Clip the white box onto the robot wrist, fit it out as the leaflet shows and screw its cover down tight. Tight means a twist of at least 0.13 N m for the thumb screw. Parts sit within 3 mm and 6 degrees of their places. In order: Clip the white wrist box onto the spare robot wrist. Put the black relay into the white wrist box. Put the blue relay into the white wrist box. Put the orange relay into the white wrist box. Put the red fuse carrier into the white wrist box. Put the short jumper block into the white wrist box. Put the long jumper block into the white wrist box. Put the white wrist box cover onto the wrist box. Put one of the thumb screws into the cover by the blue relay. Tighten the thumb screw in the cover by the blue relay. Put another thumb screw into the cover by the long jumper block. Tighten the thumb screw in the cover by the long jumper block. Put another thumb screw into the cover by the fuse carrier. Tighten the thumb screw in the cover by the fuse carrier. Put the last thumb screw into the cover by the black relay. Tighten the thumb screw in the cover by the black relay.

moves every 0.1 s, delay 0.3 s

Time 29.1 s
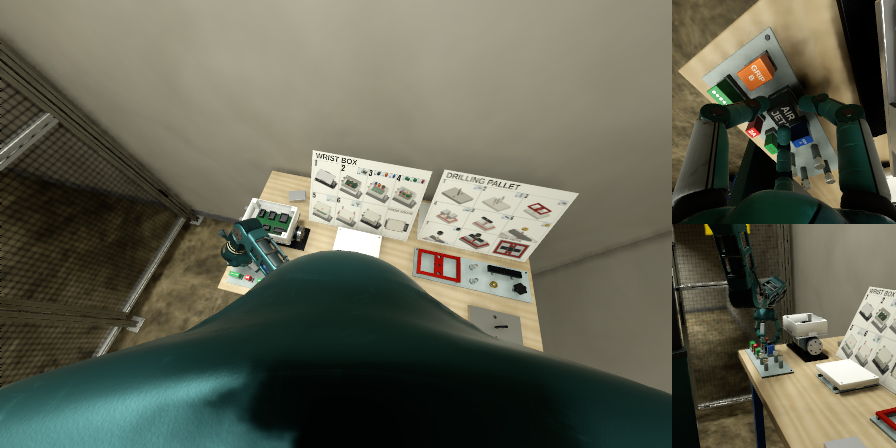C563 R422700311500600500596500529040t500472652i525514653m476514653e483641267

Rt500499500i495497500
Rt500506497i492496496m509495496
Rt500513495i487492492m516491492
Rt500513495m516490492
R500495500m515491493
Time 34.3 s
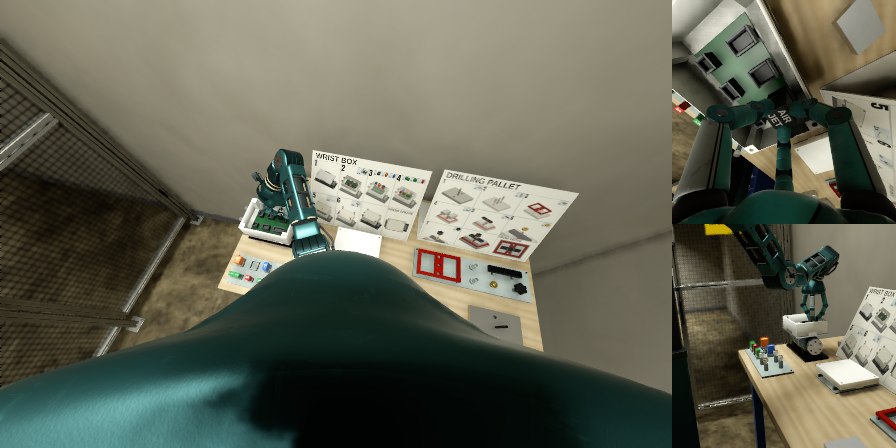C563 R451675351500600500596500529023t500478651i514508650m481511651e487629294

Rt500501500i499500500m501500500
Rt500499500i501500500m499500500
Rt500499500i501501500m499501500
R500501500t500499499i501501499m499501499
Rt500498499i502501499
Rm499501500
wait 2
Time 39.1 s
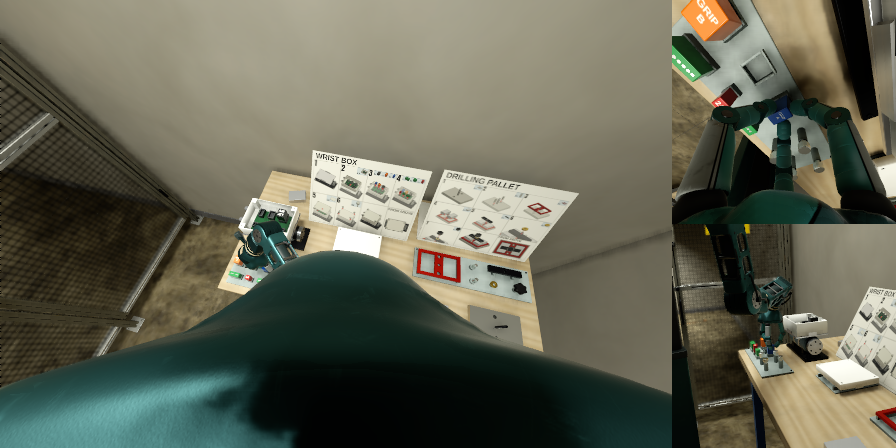C563 R435700309500600500596500529019t500481653i515508653m485509653e491643261

Rt500517491i480488486m521488486
hold
Ri482490488
R500498500
R500489500
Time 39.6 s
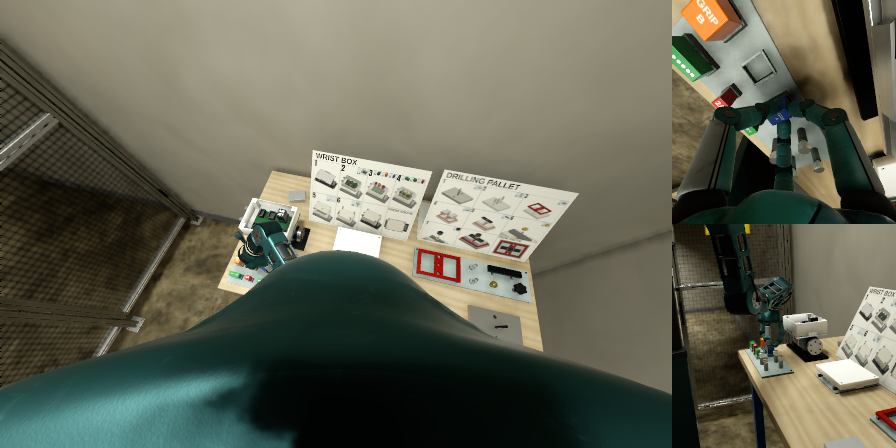C563 R435700309500600500596500529013t500483652i512507652m487507652e491643260

R500478500
R500469501500499500500
R500464503500498499500
R499457511500498499500
R497453520
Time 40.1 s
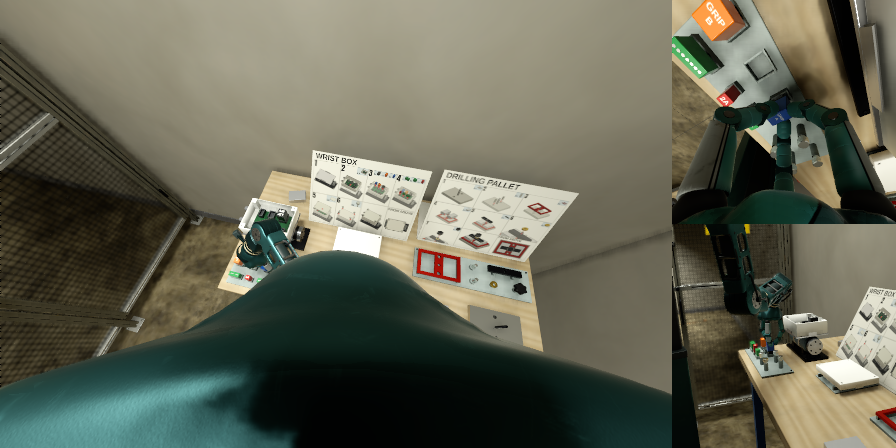C563 R435696309500600500596500529013t500484652i511507651m487507652e491643261

R496453530
R496458538499501500500
R495467545
R494475551500502500500
R493485555
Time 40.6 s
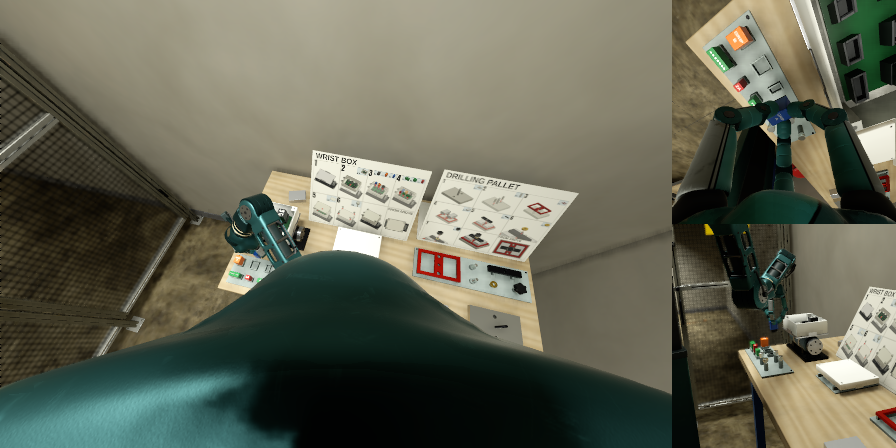C563 R434674317500600500595500531013t500484652i511507651m487507652e485640271

R493494556500502500500
R494506553
R495515546
R497520530i483490489m519488488
R498520514501499500500m519488488
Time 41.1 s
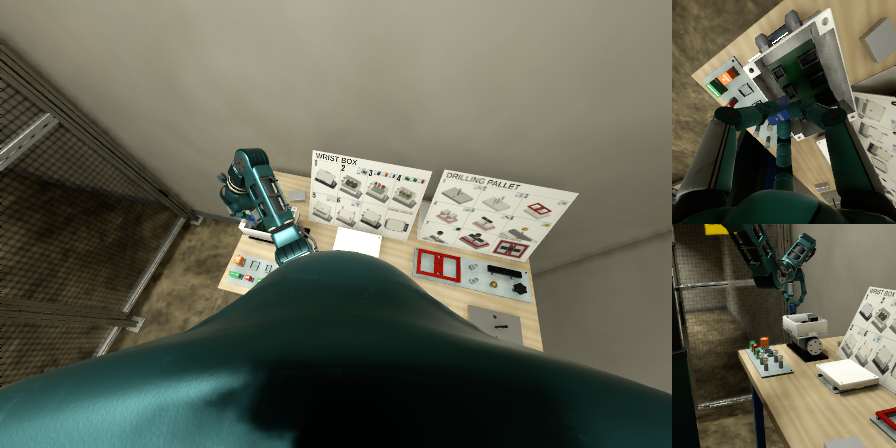C563 R431663343500600499596500528013t500484652i511507651m487507652e477627293

R499514503m519488488
Rm519487488
R500501499501500501500m519487487
Rm519487487
Rm519487488
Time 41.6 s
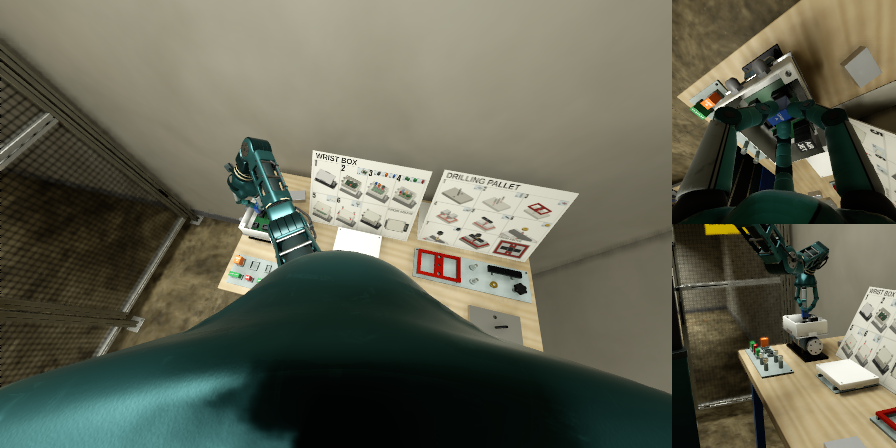C563 R429671356501600499596500529013t500484652i511507651m487507652e474618302

Rm518487488
Rm518487487
Rm518487488
Rt500518490i480488486m522485484
R500501500t500525485i472484478m529481476
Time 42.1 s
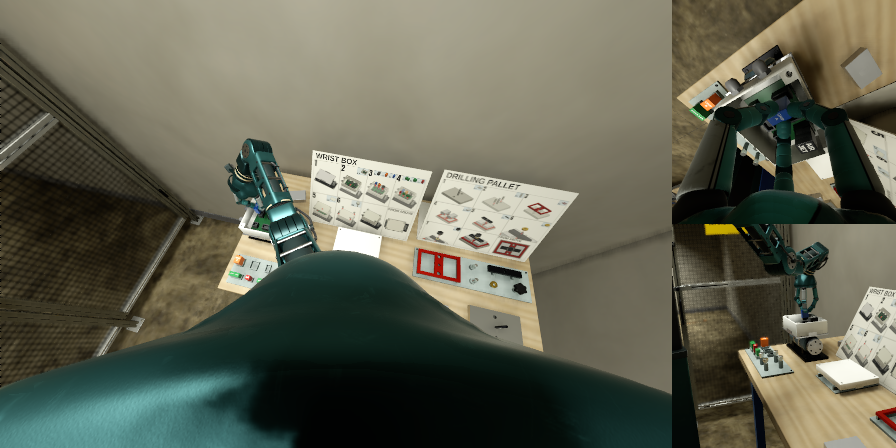C563 R429671356500600500596500529013t500484652i511507651m487507652e475619302

R501504501t500526484i471483477m530481475
R501506502m530480475
R501506502m530480475
R501507501m530480475
R501508502m530480475
R501511501m530480475
R500513501m530480475
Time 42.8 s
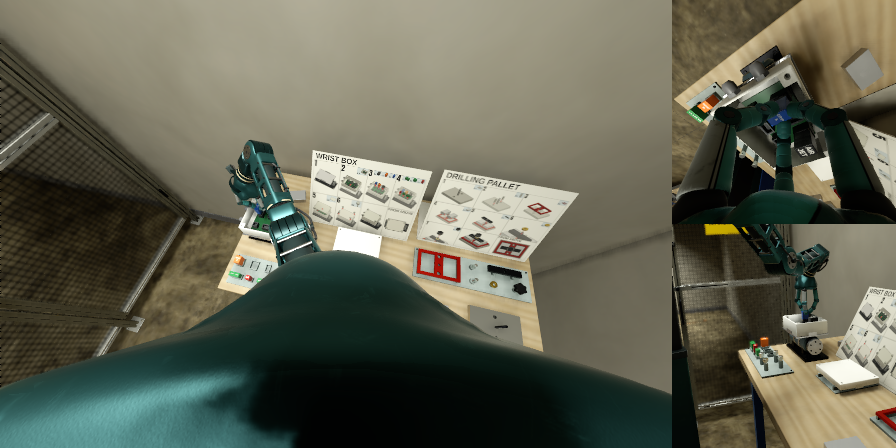C563 R430673357500600499596500529012t500484651i511506651m488507651e475619302

R500515500m530480476
R501516499m530480476
R501513500i471483476
R500512500
R500509500
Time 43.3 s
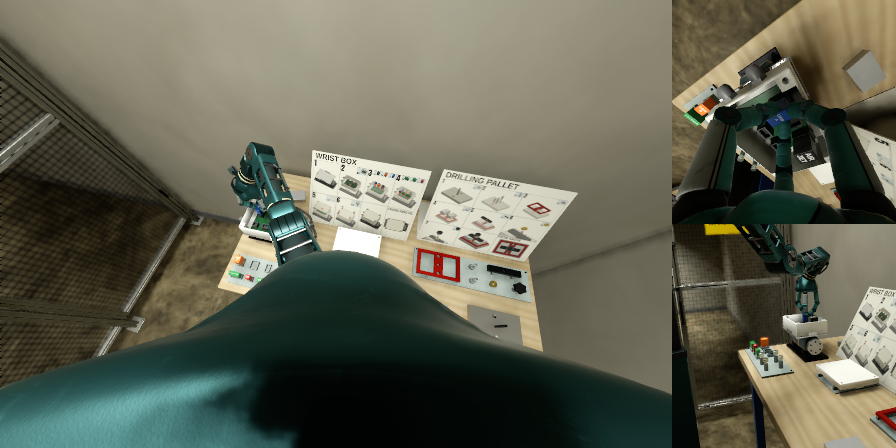C563 R429676358499600500596501529011t500485651i510506651m488507651e474618304

R500505500
R500501500
R500499500
hold
R500499500
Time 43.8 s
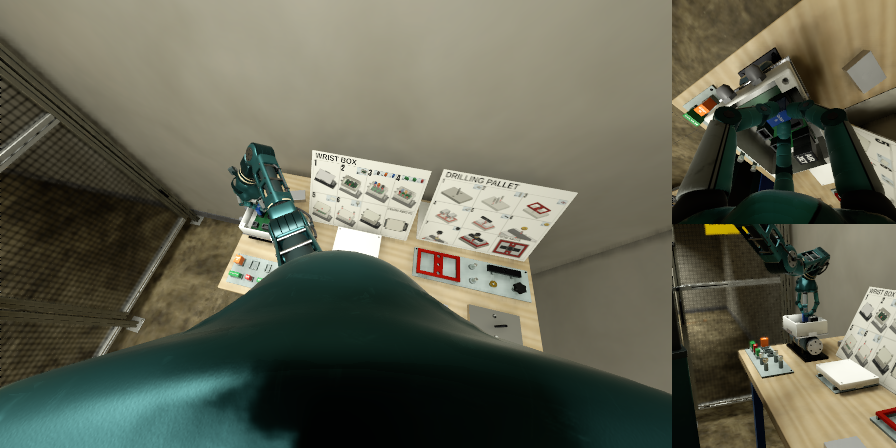C563 R429676358499600500596501529011t500485651i510506651m488507651e474618304

hold
R500499500
Rt500519490i477487484m525486483
Rt500507497i492495495m509495495
Rt500499500i501500500m500500501
R500499500t500499500m499500500
Rt500499499i501501499m499501499
Rt500499499i501501499m499501499
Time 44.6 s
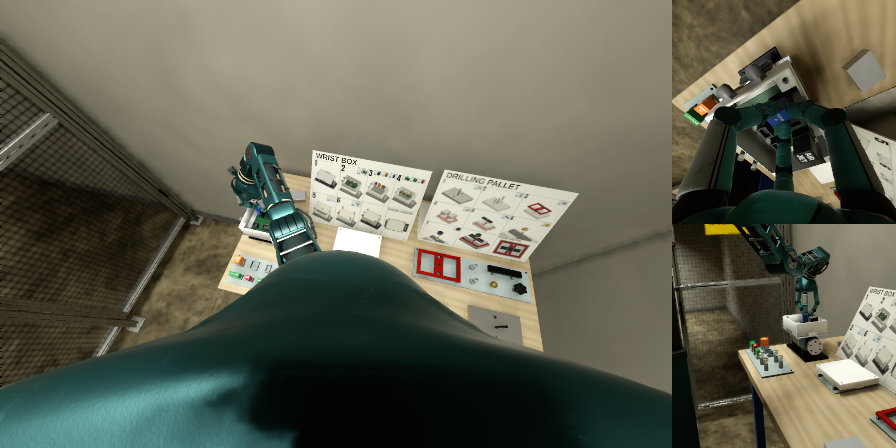C563 R430675357500600500596500529013t500484652i511506651m487508652e475618303

Rt500495500i506504500m495503500
Rt500492500i508505501m493504500
Rt500494501
Ri505503501
Rt500500501m499501501
hold
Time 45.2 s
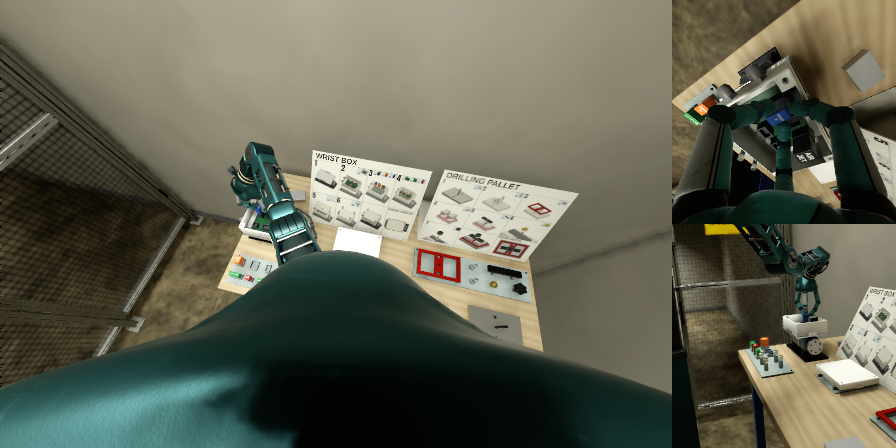C563 R430675357500600500596500529026t500477652i517510651m481511652e475618303

R501498500i502501501
R501490500i503502501
R499482498i502501501
R491483485
R484490468
R478498456500499499500i499500500
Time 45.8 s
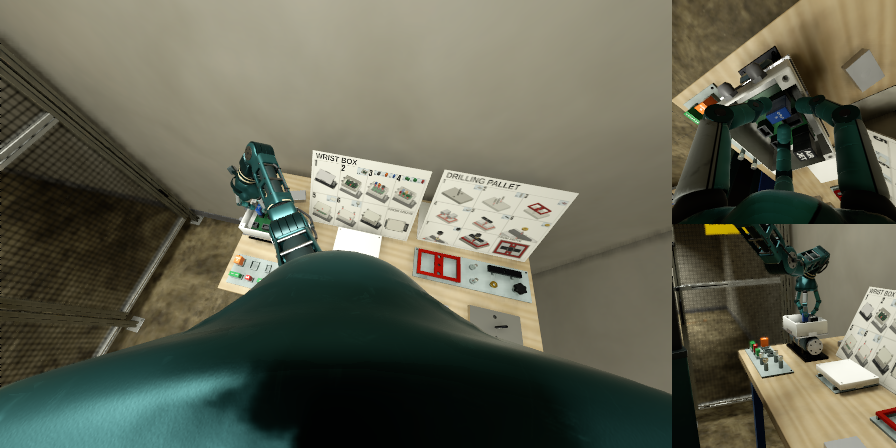C563 R430674357500600500596500529034t500475653i522512652m478513653e475618302

R475503451500498500500
R475509450500497500500
R476515452
R478524457
R481533462
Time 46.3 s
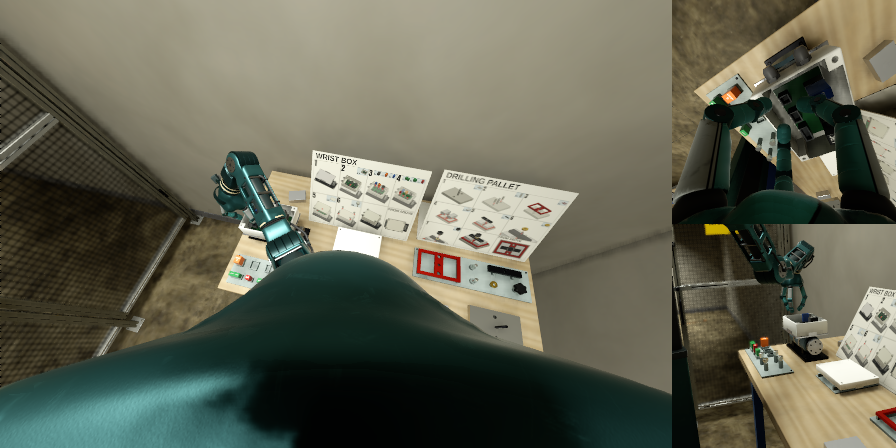C563 R422669341500600500595500530034t500475653i522513653m478513653e473626292

R484538468
R487539473500501500500
R491533482500502500500
R496524491
R498512497500501501500
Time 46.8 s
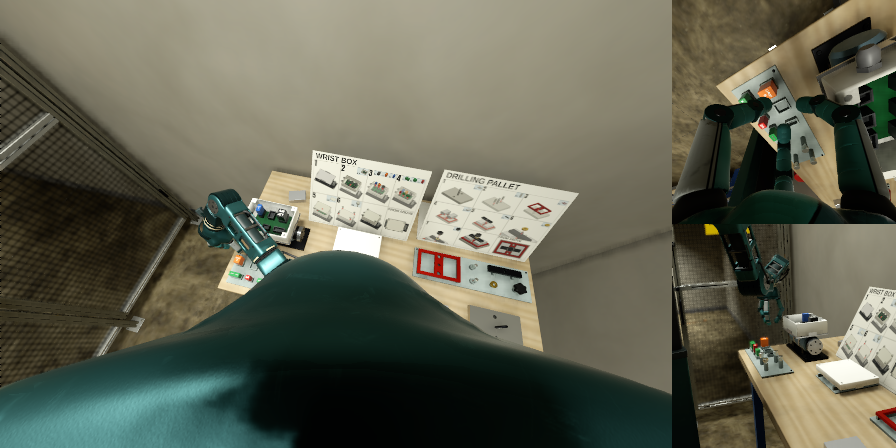C563 R411683320500600500595500531034t500475653i522513653m478513653e472634277

hold
hold
hold
hold
R500507500
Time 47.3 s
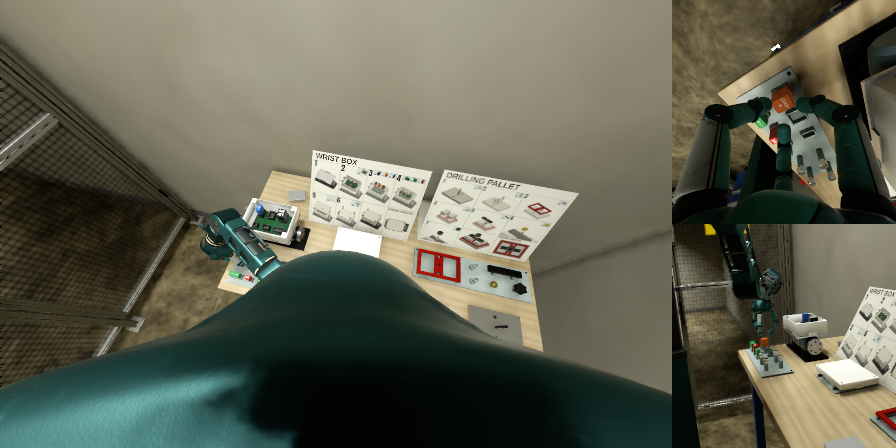C563 R409693314500600500596500529034t500475653i522513653m478513653e473635274

R499514499
R499517499500501500500
R499515499
R500509499
hold
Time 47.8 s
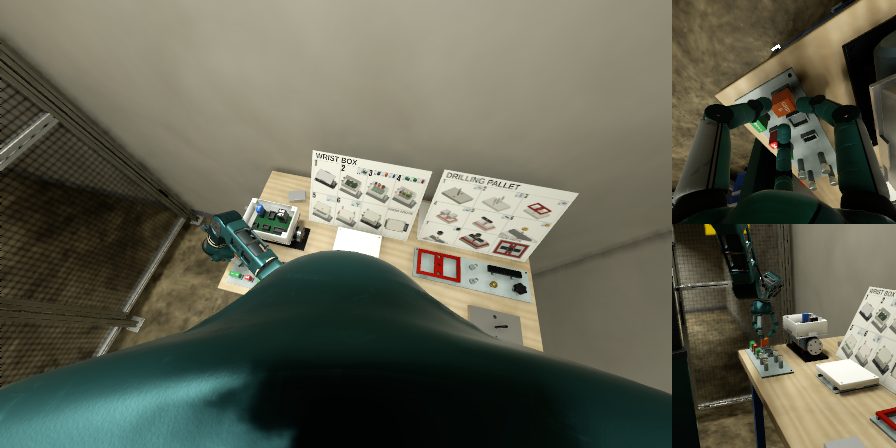C563 R408697314500600500596500529034t500475653i522513653m478513653e473635274

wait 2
Rt500505500i495497500m505497500
hold
Rt500505500i495497500m505497500
Rt500505500i495497500m505497500
Rt500504498i494497497m506497497
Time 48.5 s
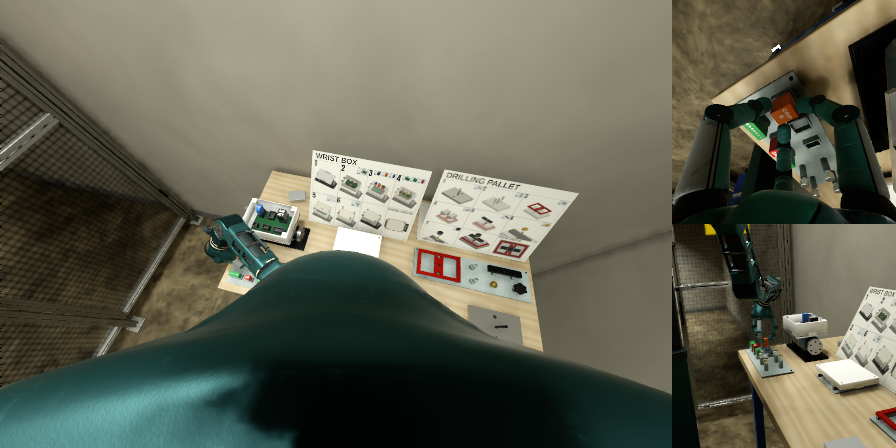C563 R408700314500600500596500529032t500476653i521512653m479512653e473635274

Rt500510495i487492492m513492492
Rt500515491i480488487m520488487
Rt500516492m520488488
R500494500
R500485500
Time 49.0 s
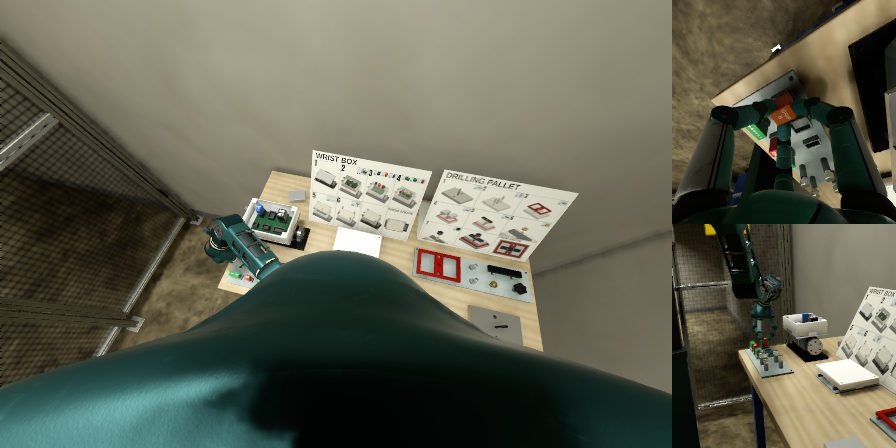C563 R408700314500600500596500529022t500480652i517510652m483510652e473635273

R500475500500499500500
R501469501500497500500
R504463506500497500500
R510459513500497500500
R516457520
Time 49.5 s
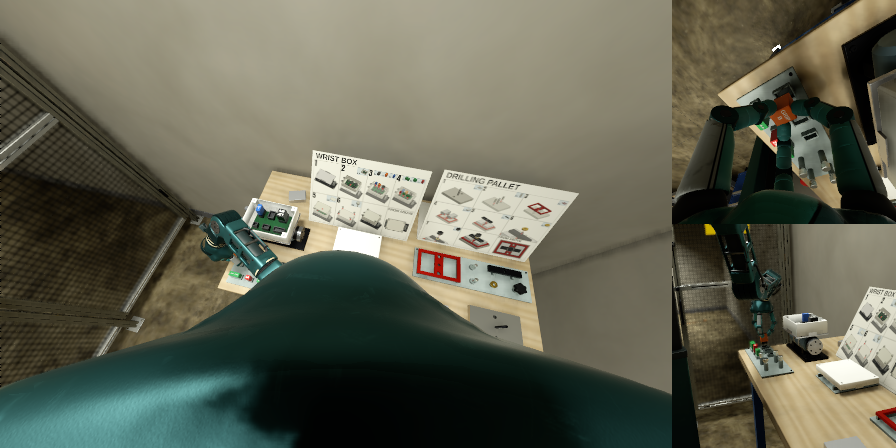C563 R408693314500600500596500530021t500481652i516509651m483510652e473636273

R519457525
R523460529
R526465533500502499500
R529473536499503499500
R531482539499503499500
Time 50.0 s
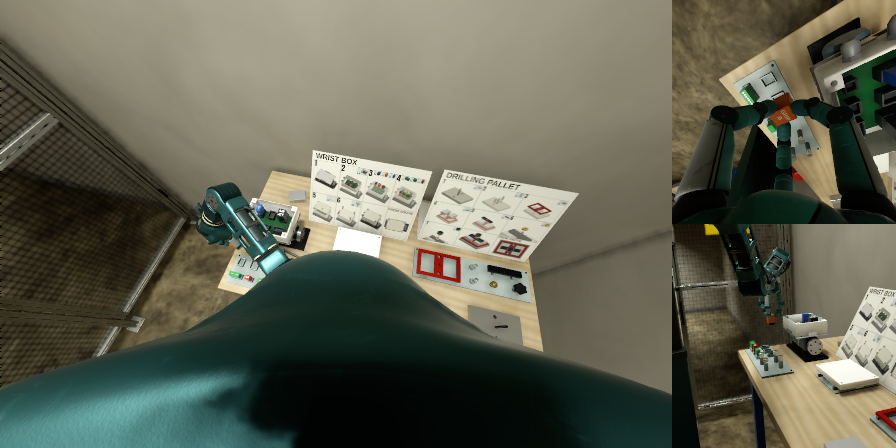C563 R415672323499600500594501533021t500481652i516509651m483510652e473633279

R534490542500504500500
R534495543500505500500
R531503537
R523515528
R514523517501498499500
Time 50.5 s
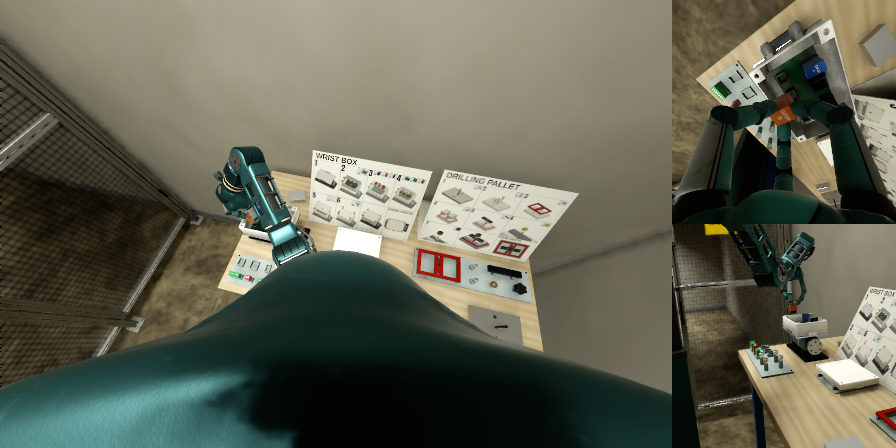C563 R431661342499600500596501527021t500481652i516509651m483510652e476628291

R506524508501497499500
R501517502
R500508500501499500500
hold
hold
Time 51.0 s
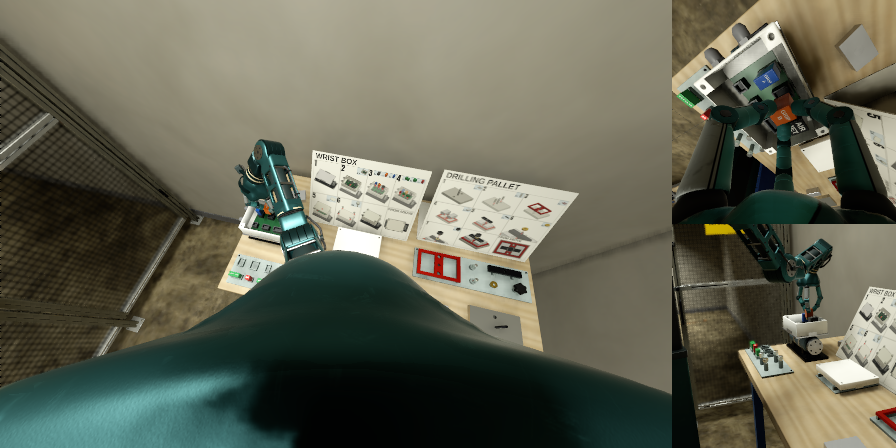C563 R439670353500600500596500528021t500481652i516509651m483510652e480624298

hold
hold
R500502499t500518491i479487487m523485485
R500504499t500525486i471483480m530481477
R500506500t500525485i470483478m531481476
R500507501t500525485m531481476
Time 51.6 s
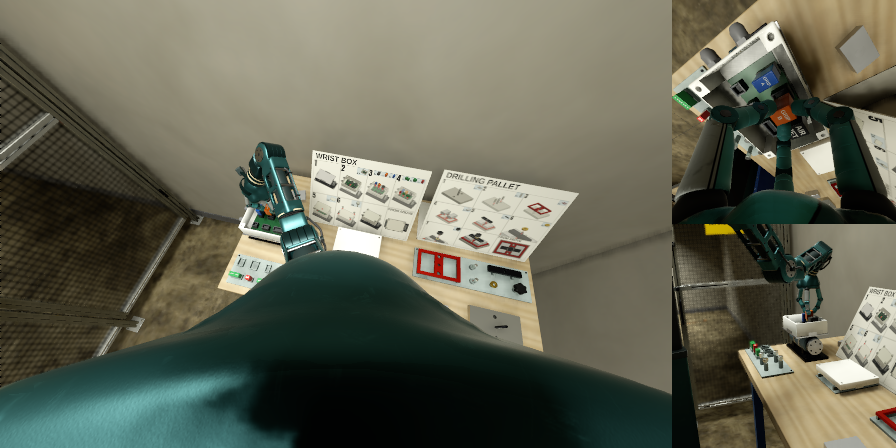C563 R439671353500600501596500529021t500481652i516509651m483510652e480625298

R500507501i471483479m531481476
R500508500m531481476
R500510500i473484481m531480476
R501513500m531480476
R501514500499500500500m531480477
